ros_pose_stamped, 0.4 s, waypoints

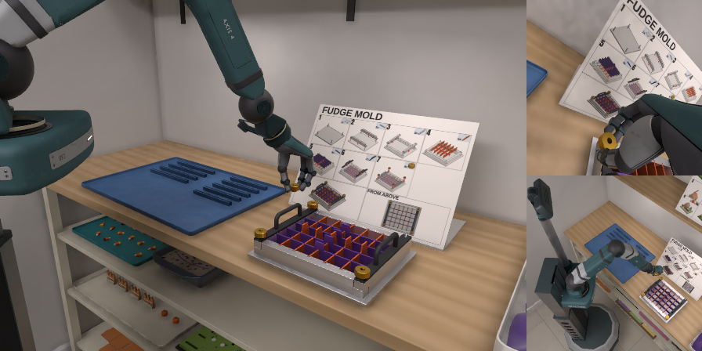R 579 247 956, 0 0 -100, 91 41 0, 20, tips 15 28 124, 24 64 125, 7 62 125. Base. Camera 437 -696 1309, 6 94 -33, 100 -7 0
pose: {position: {x: 0.5792, y: 0.2474, z: 0.9558}, orientation: {x: -0.545, y: -0.838, z: 0.000, w: 0.000}}
gripper: {position: 0.0198}
thumb: {thumb_x: 0.0155, thumb_y: 0.0281, thumb_z: 0.1244}
index: {index_x: 0.0244, index_y: 0.0637, index_z: 0.1253}
middle: {middle_x: 0.0066, middle_y: 0.0619, middle_z: 0.1253}
base: {forward: 0.0000, left: 0.0000, turn_left: 0.000}

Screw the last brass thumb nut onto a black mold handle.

pose: {position: {x: 0.7130, y: 0.1433, z: 0.9533}, orientation: {x: -0.634, y: -0.773, z: 0.001, w: -0.002}}
gripper: {position: 0.0049}
thumb: {thumb_x: 0.0169, thumb_y: 0.0378, thumb_z: 0.1221}
index: {index_x: 0.0233, index_y: 0.0579, index_z: 0.1244}
middle: {middle_x: 0.0064, middle_y: 0.0583, middle_z: 0.1241}
base: {forward: -0.0001, left: 0.0000, turn_left: 0.000}
